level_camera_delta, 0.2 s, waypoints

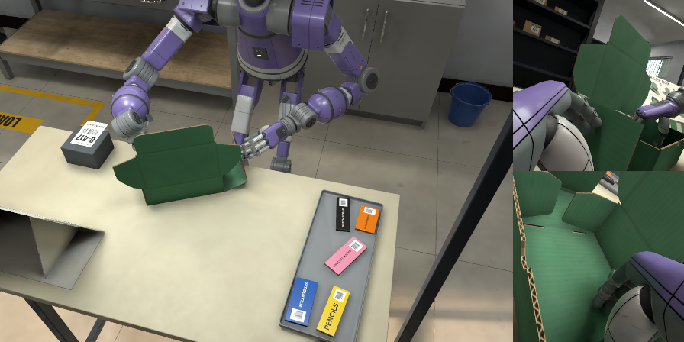R -298 1099 968, 0 100 -1, 85 0 -53, 43, tips 15 18 124, 21 76 125, 4 76 125, -12 76 122. L -55 1047 1069, -90 43 -6, 14 42 90, 75, tips 14 -2 124, 21 -91 125, 4 -92 125, -13 -93 121. Base. Camera 1916, -1 74 67, 100 2 0

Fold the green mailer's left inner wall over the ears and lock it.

R500504501501500500501t500499501i500501500m500500500r500500500 L493504494491502494501t500500500i500497499m500501500r500499500 B500500500
